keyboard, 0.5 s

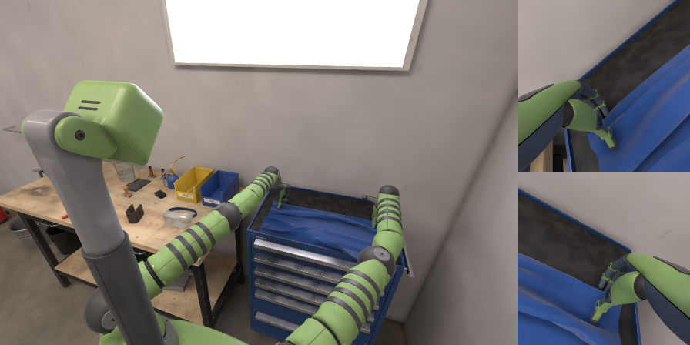R 561 785 916, -4 100 -6, 48 7 87, 45, tips 15 12 146, 23 73 144, 6 69 144. L 116 785 1076, -3 100 -6, -49 -7 -87, 43, tips 15 -13 146, 23 -73 144, 6 -69 144. Camera 1761, 0 48 88, 100 1 0

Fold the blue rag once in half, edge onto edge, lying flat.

R> x18 thumb 0 7 0 index 0 -6 0 middle 0 -8 0 L> x17 thumb 0 -8 0 index 0 5 0 middle 0 8 0
